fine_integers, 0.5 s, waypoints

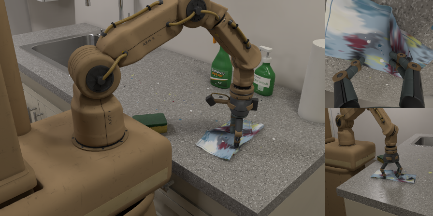R 422 -104 15, 3 2 -100, 79 62 4, 49, tips 0 -36 121, 10 27 123, -10 27 123. Camera -255 -535 505, 60 65 -46, 73 -68 0
42232,-10397,1484,13663,28041,545,4862,0,-3600,12115,967,2688,12301,-967,2715,12299

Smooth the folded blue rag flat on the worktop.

42783,-9981,1391,13697,28089,507,6803,0,-4563,12126,967,3762,12301,-967,3734,12299
